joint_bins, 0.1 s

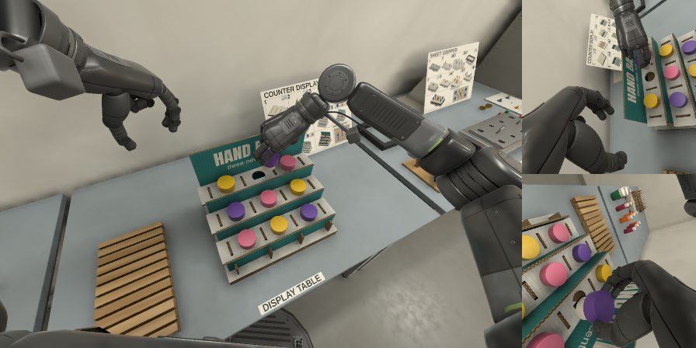R joints 78 27 -68 89 109 -73 -83, 462 6 1104, 32 29 -90, -67 75 0, 42, tips 16 18 124, 24 75 125, 6 75 125, -10 43 56, -22 42 51. L joints 104 61 -59 131 95 -97 33, 332 210 1265, 8 19 -98, -83 56 4, 57, tips 15 -11 124, 24 -83 125, 6 -83 125, -10 -41 66, -21 -40 60. Torso joints 384. Base. Head 4 49. Camera 70 7 1473, 66 4 -75, 7 -100 0

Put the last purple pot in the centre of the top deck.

125 125 126 127 125 131 126 72 128 128 128 128 128 128 128 128 128 128 128 128 128 128 128 128 128 128 128 128 128 128 150 128 128 128 128 128 128 128 128 128 128 128 128 128 128 128 128 128 128 128 128 128
